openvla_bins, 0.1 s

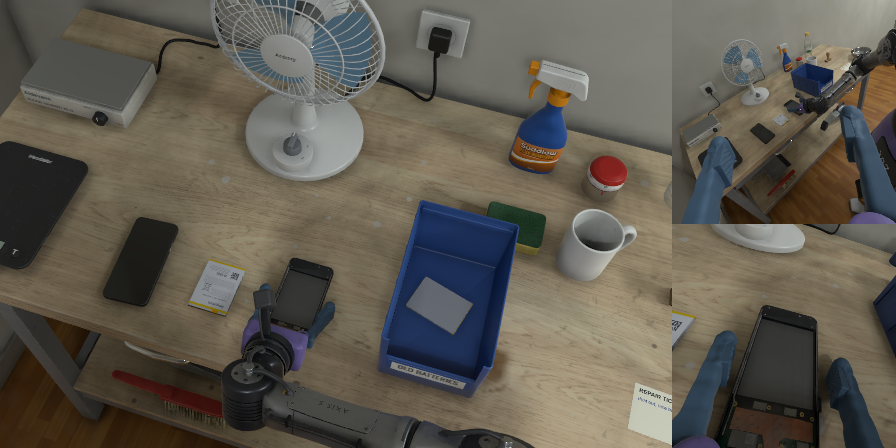R -61 121 1105, 24 -45 86, 96 26 -13, 87. L -536 138 510, 75 -27 60, 60 66 -45, 100. Camera 1013, 3 -54 -84

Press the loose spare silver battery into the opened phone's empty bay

128 127 126 128 128 128 221 128 128 128 128 128 128 255
